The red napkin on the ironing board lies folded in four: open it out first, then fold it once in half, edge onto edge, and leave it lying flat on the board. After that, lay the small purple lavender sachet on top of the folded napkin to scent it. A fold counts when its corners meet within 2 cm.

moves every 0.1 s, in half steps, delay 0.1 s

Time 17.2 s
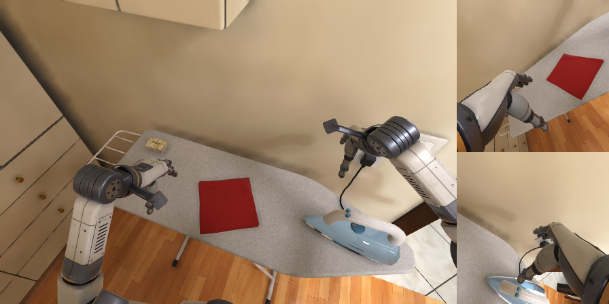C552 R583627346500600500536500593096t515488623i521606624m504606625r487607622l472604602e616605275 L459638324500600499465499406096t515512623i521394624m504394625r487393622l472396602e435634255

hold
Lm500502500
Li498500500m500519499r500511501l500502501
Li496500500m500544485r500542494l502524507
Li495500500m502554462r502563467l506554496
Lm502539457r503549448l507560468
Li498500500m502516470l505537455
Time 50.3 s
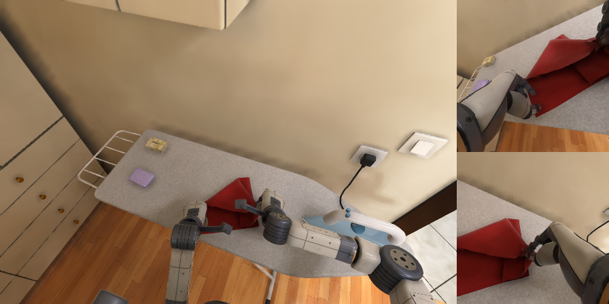C552 R530682333477596517542494591000t516538625i520550626m507545563r490543556l478542551e594639277 L484694323511599501507501400011t515472625i515435625m506456574r490459566l479461559e473675239

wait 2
Lt500494500i500504500
hold
Lt500494500i500505500
R499500501 Lt500493499i500505500
Lt500493499i500505500
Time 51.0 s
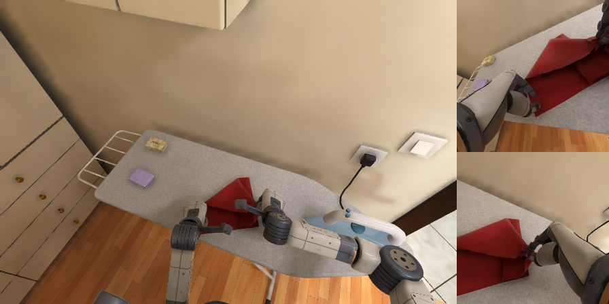C552 R530682333477596517542494591000t516538625i520550626m507545563r490543556l478542551e594639277 L484694323511599501507501400005t515468625i515439625m506456574r490459566l479461559e473675239

Lt500493499i501505500
Li501505500
Lt500495500i501505500
Lt500496500i501505499
Lt500495500i501506499
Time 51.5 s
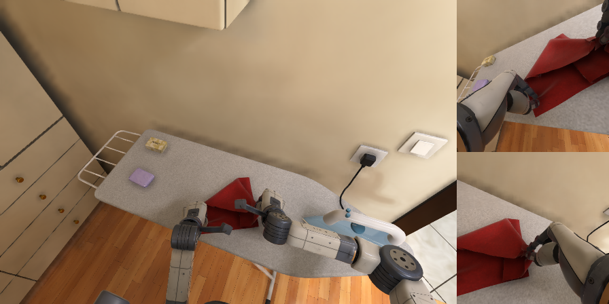C552 R530682333477596517542494591000t516538625i520550626m507545563r490543556l478542551e594639277 L484694323511599502507501400000t515462625i517446626m506456574r490459566l479461559e473675239

Lt500493499i501506498
Lt500498499
Lt500492498i500507498
Lt501482494i502515495m500500498r500500498l500500498
Lt502474490i504522490m500500497r500500497l501500497
Lt503472488i505525488m500500497
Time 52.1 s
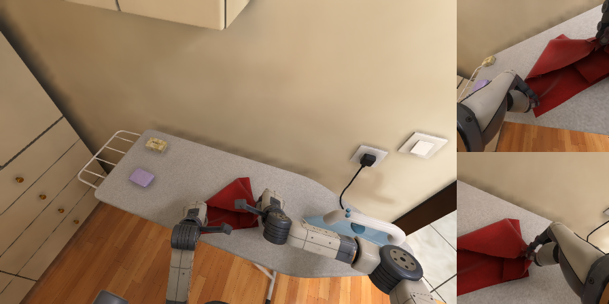C552 R530682333477596517542494591000t516538625i520550626m507545563r490543556l478542551e594639277 L484694323511599502507501400000t515461626i516447626m506456573r490459565l479461558e473675239

Lm500500497r500500497l501499497
Lm500500497r500500497
Li505526488m500500497l500500498
Lm500500497r500500497l500500498
Lm500500497l500500498
L500498500m500500497r499499497l500499498
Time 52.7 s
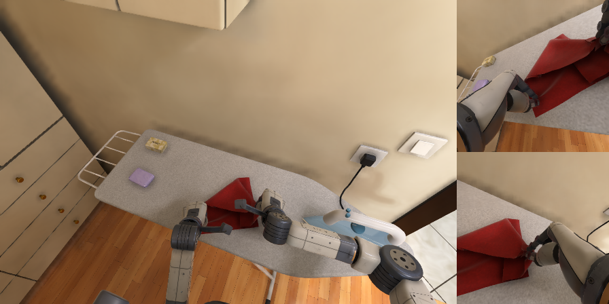C552 R530682333477596517542494591000t516538625i520550626m507545563r490543556l478542551e594639277 L484694323511599502507501400000t515461625i516447626m506456567r491460560l479460554e473675239

L499488501m500500497
L496474504m500499498l500499499
L496464504m500499498r500499499l500499499
L496462504
L496466504r500499499
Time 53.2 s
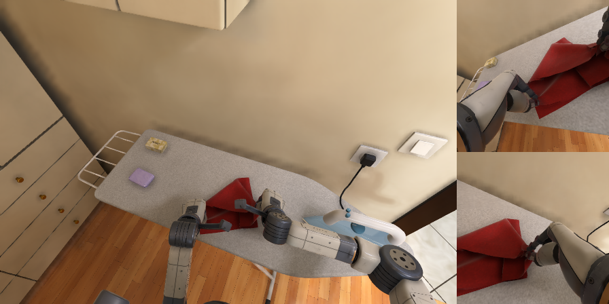C552 R530682333477596517542494591000t516538625i520550626m507545563r490543556l478542551e594639277 L483689324511599502507501400000t515461625i516447626m506455563r490459557l478459552e471675242

L497474503r500499499
L499488501
hold
hold
hold
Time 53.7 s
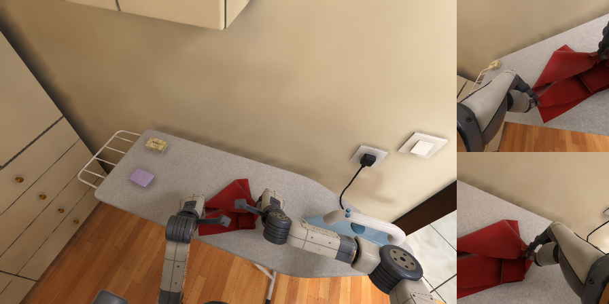C552 R530682333477596517542494591000t516538625i520550626m507545563r490543556l478542551e594639277 L483683325511599501507501400000t515461625i516447626m506455563r490457556l478458551e469674246

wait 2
R502498504499486501500 L507500501500498500500
R502498507497470500500 L514498502500498497500
R502498510499466499500 L519498503500498494500
R502496510500466500500 L517500502500498494500
R502498510499466501500e528486498 L516500503501498496500
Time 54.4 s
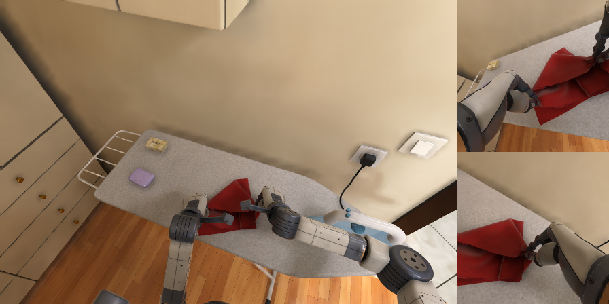C552 R530681335475596511522495597000t516538625i520550626m507545563r490543556l478542551e598638277 L486683325513599501509500400000t515461625i516447626m506455563r490457556l478458551e470675247

R500498508499466501500 L516498503501500496500
R502498510500466500500 L519498503501500496500
R502498510500466500500 L519500503500498494500
R499496510497466500500 L519502503500498494500
R501496511497466500500 L519504503501498496500
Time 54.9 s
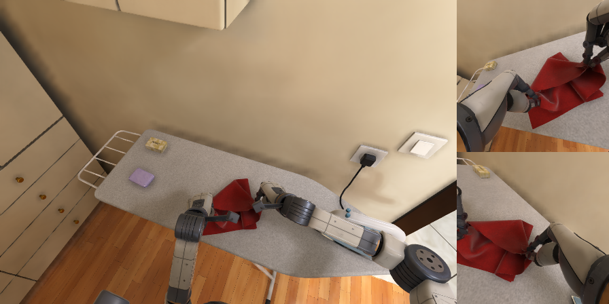C552 R530681337473596501489496599000t516538625i520550626m507545563r490543556l478542551e605635277 L491683326518598502510500401000t515461625i516447626m506455563r490457556l478458551e472676249

R501498511500468500500 L522506506503498494500
R501498511500468500500 L523506507501498493500
R499498510499466499500 L523510507500498494500
R499498510500466497500 L527514508500500494500
R498498511500466497500 L532518510501500493500
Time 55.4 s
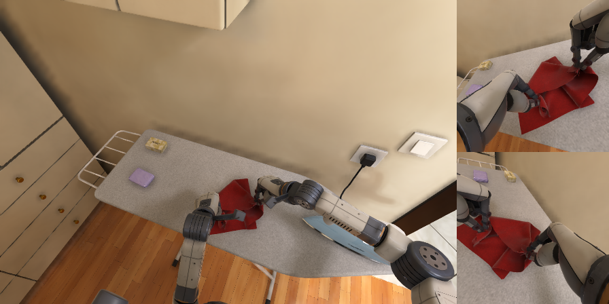C552 R530680340475596491458498591000t515538625i520550626m507545563r490543556l478542551e604632278 L497685328523597503512500401000t515461625i516447626m506455563r490457556l478458551e476677249

R498498511499466499500 L532520510501498493500
R498498511500468497500e471486512 L530520508501498493500
R498500509500474497500e472478513 L527516508501498493500
R499498504500484497500 L516510506
hold
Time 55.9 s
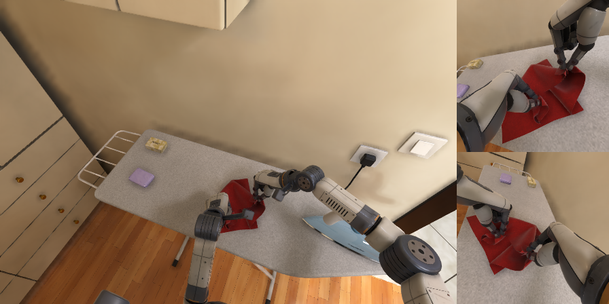C552 R530680342480597483435500576000t514539624i520550625m507545563r490543556l478542551e597629280 L506690331529596504513500401000t515461625i516447626m506455563r490457556l478458551e482679248

hold
Rt504516494
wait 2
Rt504516495 Lt502476490i504523490m500500501
Lt501488495i502510496m500501504r500501504l501501503
Lt500505498i499492500m500501506r500502508
Rt504516494 Lt500511499i498485500m500502508r500501506l501502507
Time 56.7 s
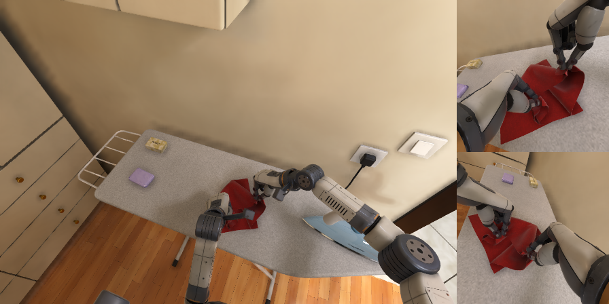C552 R530680342481597483434500575000t512540624i520549625m507545563r490543556l478542551e597629280 L506690331529596504513500401000t515461625i517447626m506456565r490458558l479459553e482679248

Ri499485493 Lt500513500i498486499m500501507
Lt500509500i499492499m500501504r500500502
Ri499485493 Lt500503500i500499500m500500502r500500502l500500502
Lm500499501r500500502
Rt504516495
Lr500501501
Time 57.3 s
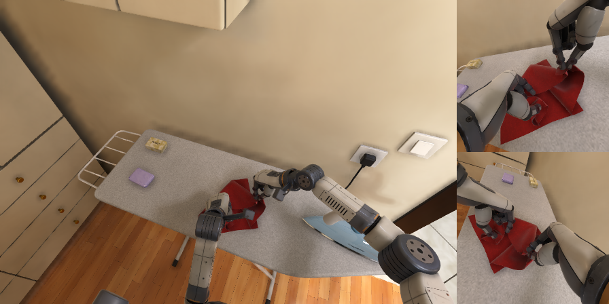C552 R530680342481597483434500575000t511541624i519549625m507545563r490543556l478542551e597629280 L506690331529596504513500401012t515473624i515434626m507457574r490459565l479461559e482679248

hold
hold
L497476500500514506500
L493454499501528511500
L489456498502532513500
L488468495502534513500
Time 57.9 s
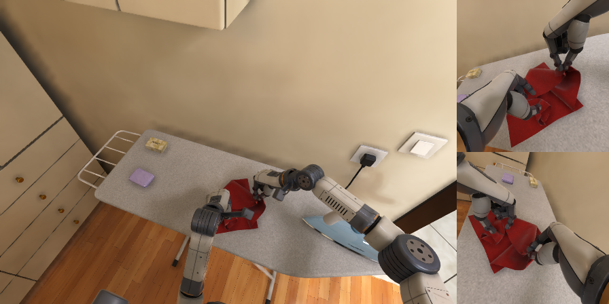C552 R530680342481597483434500575000t511541624i519550625m507545563r490543556l478542551e597629280 L504684331524597501500501400012t515473624i515434626m507457574r490460566l479461560e478678253

L488478492503534511500
L488488489505534510500
L488494489505534510500
L488496489505532510500
L487498488505532510500
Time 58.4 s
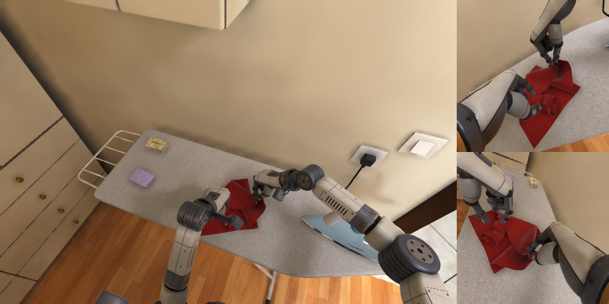C552 R530680342481597483434500575000t511541624i519550625m507545563r490543556l478542551e597629280 L501679328514599499467504406012t515473624i515434626m507457574r490460566l479461560e468673256

L487500488508534509500e483490492
L484502488508534509500
L485502487505532510500
L485502487505532510500
L487502488508534509500
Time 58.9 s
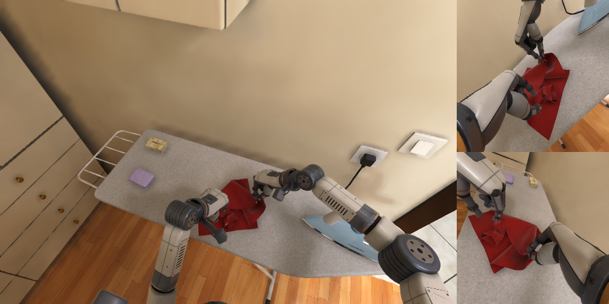C552 R530680342481597483434500575000t511542624i519550625m507545563r490543556l478542551e597629280 L496679325505600502439505421012t515473624i515434626m507457574r490460566l479461560e463670254

L485502487508534509500
L485504487505532510500
L485506487505532510500
L487508488508534509500
L487510488507534507500
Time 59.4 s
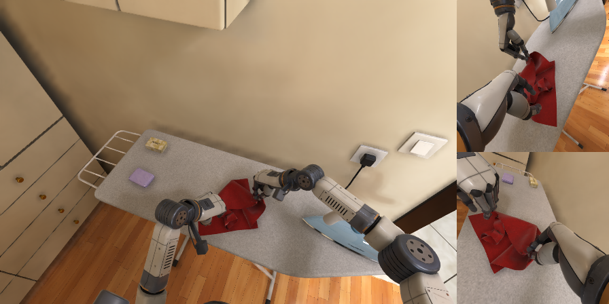C552 R530680342481597483434500575000t511542624i519550625m507545563r490543556l478542551e597629280 L492680321498600508417503445012t515473624i515434626m507457574r490460566l479461560e457667252

L485512487507532507500
L485520487509532508500
L487526488507534507500
L488532489509532505500
L488532492507528504500
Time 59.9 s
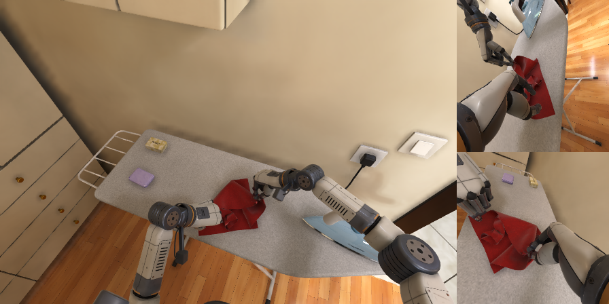C552 R530680342481597483434500575000t511542624i519550625m507545563r490543556l478542551e597629280 L488686318496598517403501474012t515473624i515434626m507457574r490460566l479461560e455665249

L493520493504516501500
hold
L500500500
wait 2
L501514501e508508500
L501526501
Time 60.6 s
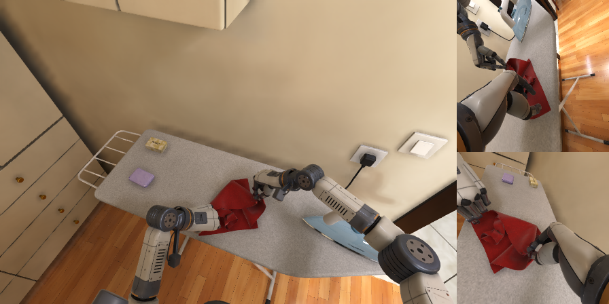C552 R530680342481597483434500575000t511542624i519550625m507545563r490543556l478542551e597629280 L487689317497598521401501483012t515473624i515434626m507457574r490460566l479461560e454664247

L501526501
L500522500
L500512500
Lt500499500
L500510500499502501500
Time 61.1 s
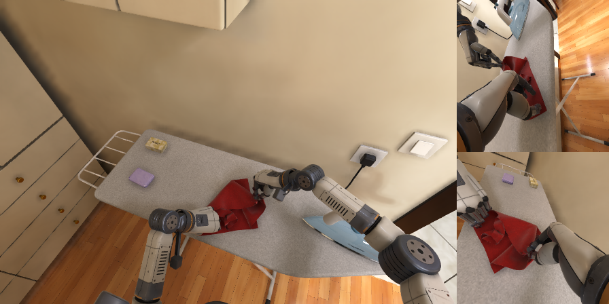C552 R530679342481597483434500575000t511542624i519550625m507545563r490543556l478542551e597629280 L487694317497598521401501483012t515473624i515435625m507457574r490460566l479461560e456666245

hold
Li499499500
Lt500495500i500505500
hold
hold
Lt501495500i501507500
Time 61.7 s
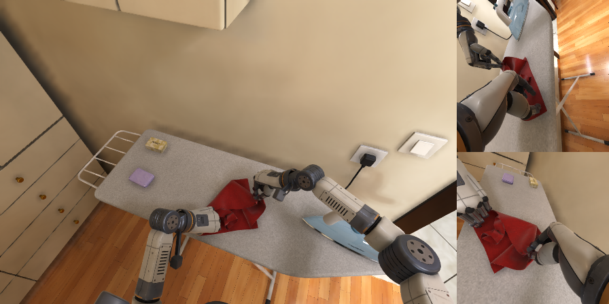C552 R530680342481597483434500575000t511542624i519550625m507545563r490543556l478542551e597629280 L488694317497598521401501484009t515471624i515436626m507457574r490460566l479461560e456666246

Lt500496500
Lt500496500i501508499
Lt500496500i501510499
Lt500496500
Lt500496500i502511498
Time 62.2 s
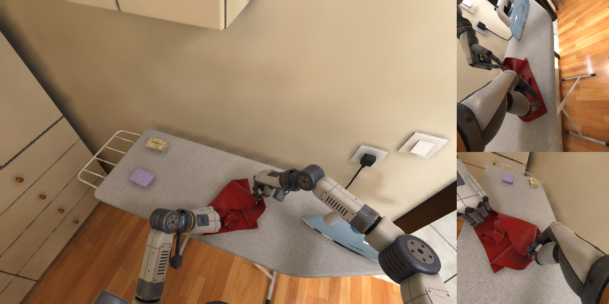C552 R530679342481597483434500575000t511542624i519550625m507545563r490543556l478542551e597629280 L488693317498598521401502484001t515464624i515440627m507457574r490460566l479461560e456666246

Lt500496500i502512497
Lt500496500i502512497
Lt500496500
Lt500495500
Lt500495500
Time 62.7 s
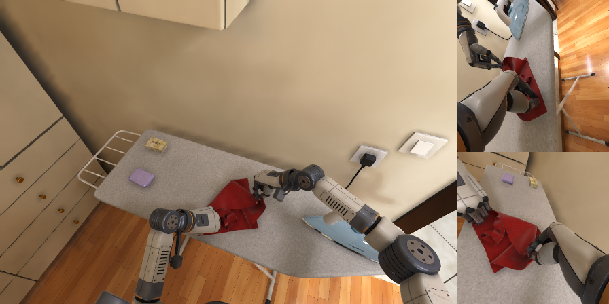C552 R530679342481597483434500575000t511542624i519550625m507545563r490543556l478542551e597629280 L488694317498598521401501484000t515459624i516448626m507457574r490460566l479461560e456666246

hold
L497508500t501494498i501508498
L496498504497496500500t502486494i503517494m500500497r500500498l500500498
L495486509496490499500t503478490i505525489r500500497
L495470509494488497500t503476489i504526488m500500497r500500497l501500497
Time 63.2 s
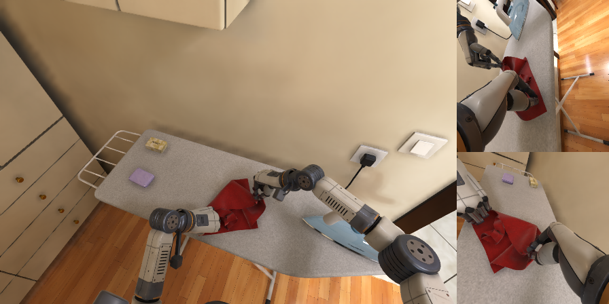C552 R530680342481597483434500575000t511542624i519550625m507545563r490543556l478542551e597629280 L487693318497598520401500483000t515457625i517448626m507456573r490460565l479461559e456666246

R500500500 L495458509494486497500m500500497r500500497
L495460509493486499500m500500497r500500497l501499497
L496466510494488497500t503494498i501506498m500500497r500500497
L497480506r500499498l500499498
R500500500 Lt503489496i501510496m499500500r500499500l499500500
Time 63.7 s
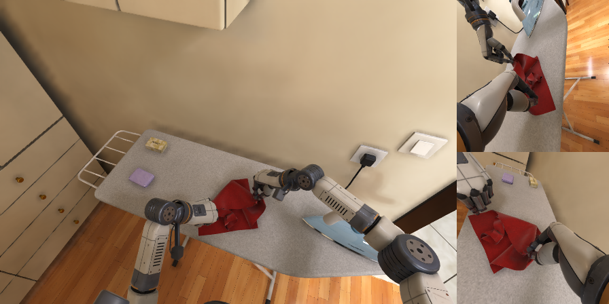C552 R530680342481597483434500575000t511542624i519550625m507545563r490543556l478542551e597629280 L486684320496599514404501471000t512458625i517449625m507456568r490460560l479460555e454664251

Lt503484494i502515494m500499498r499499499l500499499
L500500500499500501500t503490497i502510497m500500497r499499497l500499498
Lt502496499i501504499m500500497
L500500500500500500500t502497499i501504499m500500499r500499499
Li501503499m500500503r500500502l501501502
Lt502497498m500500504r500500504l501501503
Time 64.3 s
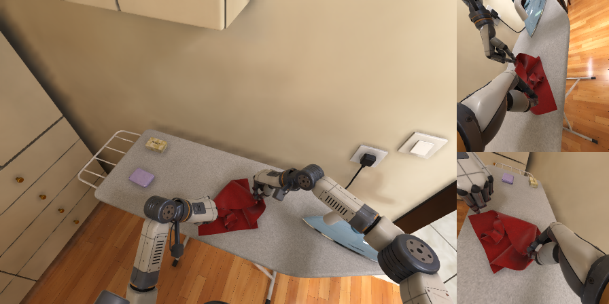C552 R530680342481597483434500575000t511542624i519550625m507545563r490543556l478542551e596629280 L486683320496599513404500470000t513458625i517448626m506456564r490458557l478459552e453663252

Li501503499m500500504
Lt501497499i500501500m500500503r500500503l500501502
Lm500500503r500501502l500501502
Lt501496499r500501502
Lt501495498i500503499m500501500r500501500
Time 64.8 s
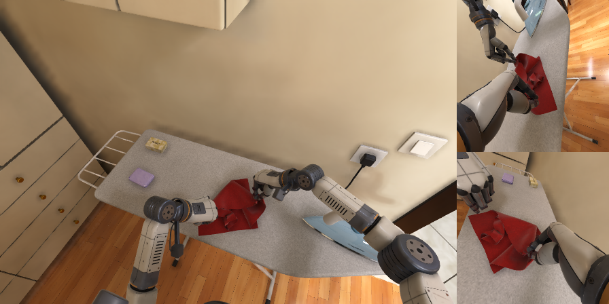C552 R530680342481597483434500575000t511542624i519550625m507545563r490543556l478542551e596629280 L486683320496599513405501470000t513460624i517449626m506456571r490459563l479461557e453663252

L501508499500504500500t501496498i500502499m500500499r500500499
L505522491499514499500t501504500i499495501m500500501r500500501l500500501
L506532487498518496500t501512500i498484502m500500503r500500502l500500502
L505538488498518496500t501514500i498482501m500500504
L504536493499512499500r500500502
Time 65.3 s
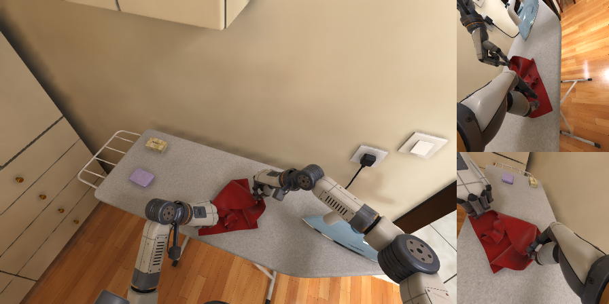C552 R530680342481597483434500575000t511542624i519550625m507545563r490543556l478542551e596629280 L487688318500599513402502480002t514467624i516442627m506457573r490460564l478461558e454664251

L503528497500506500500t500505500r500500502l501500501
L501520499i500497499
Lt501499500
Li500500499
hold
Lt501498500i500504499
Lt501492498i500509498m500500498r500500498l500500499
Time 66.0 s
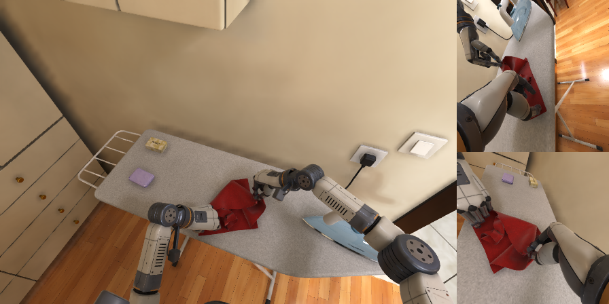C552 R530680342481597483434500575000t511542624i519550625m507545563r490543556l478542551e596629280 L487694317500599513401502484015t514474624i516433625m506456574r490460566l479461560e455665249

L500504500t502485496i502515496m500500497r500500497l500500497
Lt503479493i503519493m500500497r500500497
Lt502484495i502514495m500500497r500500497l501500497
Lt501490497i501509497m500500497r500500497
Lt499509504i498490504m500500504r500500504l500500503
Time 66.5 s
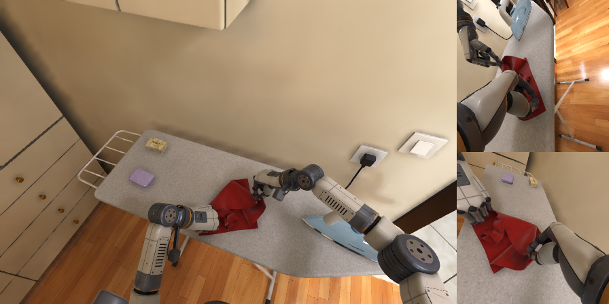C552 R530680342481597483434500575000t511542624i519550625m507545563r490543556l478542551e596629280 L487694317500599513401502484000t516459620i517449621m506456571r490460563l479461556e455665249

Lt499506504i499493504
Lt499503503i499495503m500500504r500500504
Lt500499502
Lt500498501i500503501
Lt499497500
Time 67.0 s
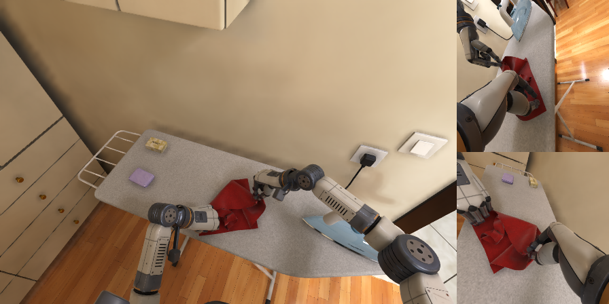C552 R530680342481597483434500575000t511542624i519550625m507545563r490543556l478542551e596629280 L487694317501599513401503484000t515462624i516442625m506457574r490460566l479461559e455665249

Lt500496500i501505500
Lt500495500i501507499
Lt500496500
Lt500495500i501507498
Lt500495500i501507498
